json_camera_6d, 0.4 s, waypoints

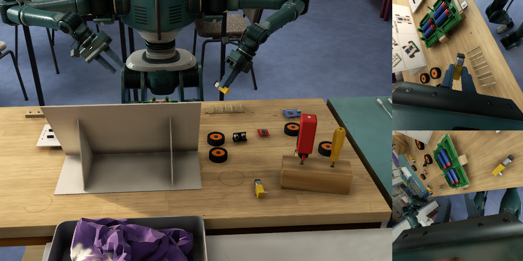R -277 -222 1576, 67 65 35, -72 47 52, 33. L 100 -162 1607, -53 82 21, 49 9 87, 18. Base. Camera 844, 0 -84 -54
{"right": {"position": [-0.277, -0.222, 1.576], "rotation": [-0.175, 0.599, -0.781, -0.717, 0.466, 0.518], "gripper": 0.033}, "left": {"position": [0.100, -0.162, 1.607], "rotation": [-0.696, -0.559, 0.450, 0.485, 0.095, 0.869], "gripper": 0.018}, "base": [0.000, 0.000, 0.000]}

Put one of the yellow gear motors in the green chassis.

{"right": {"position": [-0.247, -0.223, 1.569], "rotation": [-0.106, 0.602, -0.791, -0.564, 0.619, 0.547], "gripper": 0.033}, "left": {"position": [0.040, -0.179, 1.596], "rotation": [-0.536, -0.644, 0.545, 0.433, 0.344, 0.833], "gripper": 0.012}, "base": [0.000, 0.000, 0.000]}
